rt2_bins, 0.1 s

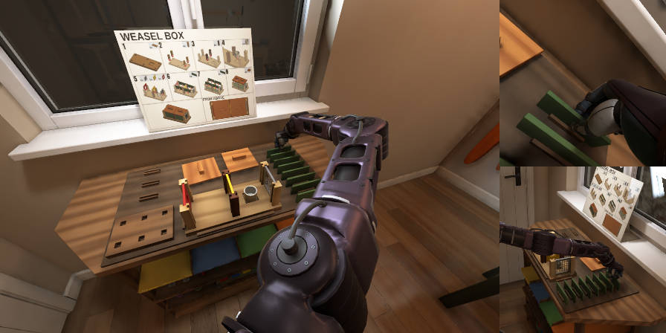R 314 -700 47, 0 0 -100, 76 -65 0, 4, tips 12 31 105, 20 47 106, 5 47 106, -8 34 55, -18 33 50. Base. Head -59 41. Camera 93 -76 503, 39 -65 -65, -86 -52 0

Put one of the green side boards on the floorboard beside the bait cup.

0 128 129 136 128 128 128 255 128 128 128 128 128 128 128 128 128 128 128 127 128 128 128 128 128 128 128 128
